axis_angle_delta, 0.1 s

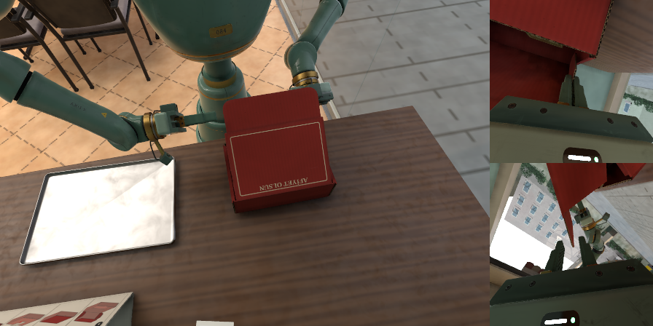R 332 -86 1009, 13 99 0, -60 8 -79, 29. L 407 171 929, 90 -11 -42, 9 99 -7, 2. Base. Camera 750 -112 1482, -49 11 -86, 31 95 -5

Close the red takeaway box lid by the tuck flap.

right position: 0.2 1.3 0.1; rotation: -0.22 -0.97 -0.05 0.7; gripper: 2.6
left position: 0.0 0.0 -0.1; rotation: -0.27 0.89 0.38 0.4; gripper: 0.4
base: 0.0 0.0 0.0
